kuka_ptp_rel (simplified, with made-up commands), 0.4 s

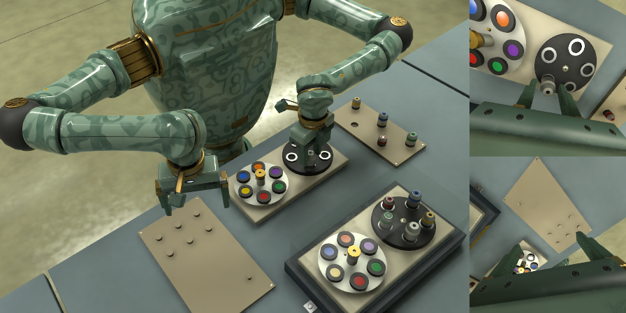R joints 131 62 -113 116 -109 107 -133, 431 -299 1042, 0 0 -100, -49 -87 0, 108. L joints 91 22 -89 112 119 -111 -47, 405 43 927, 0 0 -100, -12 99 0, 42. Torso joints 295. Camera 936 -494 1764, -58 34 -74, 58 81 -8

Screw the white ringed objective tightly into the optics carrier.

L: PTP_REL {A1 3.76, A2 0.06, A3 -4.04, A4 0.19, A5 -0.32, A6 5.24, A7 24.10}
